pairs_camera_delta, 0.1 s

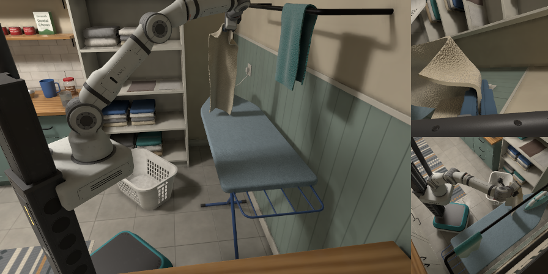R 97 -532 1220, -18 7 98, 4 -100 8, 3. Camera 1481, 0 -87 -48

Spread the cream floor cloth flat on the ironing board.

position x=+0 y=+0 z=+0 rotation rx=+0.1 ry=+0.0 rz=-0.1 grip=-2
